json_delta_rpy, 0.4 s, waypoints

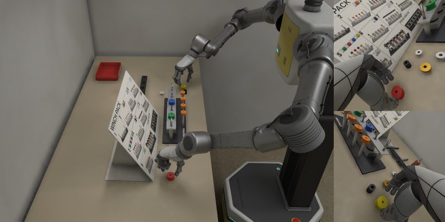R 536 -278 48, 0 -1 -100, 86 51 0, 41, tips 14 22 134, 25 79 135, 7 79 135, -11 43 71. L 597 389 48, 1 0 -100, -87 50 0, 41, tips 14 -22 134, 26 -79 135, 7 -79 136, -11 -44 71. Base. Camera 582 1278 988, 3 -80 -59, -100 -3 0

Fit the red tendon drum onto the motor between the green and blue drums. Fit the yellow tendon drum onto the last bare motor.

{"right": {"position": {"x": 0.0, "y": 0.8, "z": -11.5}, "grip": 0.40, "thumb": {"thumb_x": -0.5, "thumb_y": -0.1, "thumb_z": 0.0}, "middle": {"middle_x": -0.1, "middle_y": -0.8, "middle_z": -0.1}, "ring": {"ring_x": 0.0, "ring_y": 0.5, "ring_z": -0.4}}, "left": {"position": {"x": -1.3, "y": -0.7, "z": -11.3}, "grip": 0.40, "thumb": {"thumb_x": -0.2, "thumb_y": 0.0, "thumb_z": 0.1}, "index": {"index_x": 0.0, "index_y": 0.5, "index_z": 0.0}, "middle": {"middle_x": 0.0, "middle_y": 0.8, "middle_z": -0.1}, "ring": {"ring_x": 0.0, "ring_y": 0.6, "ring_z": -0.3}}, "base": {"forward": 0.0, "left": 0.2, "turn_left": 0.0}}
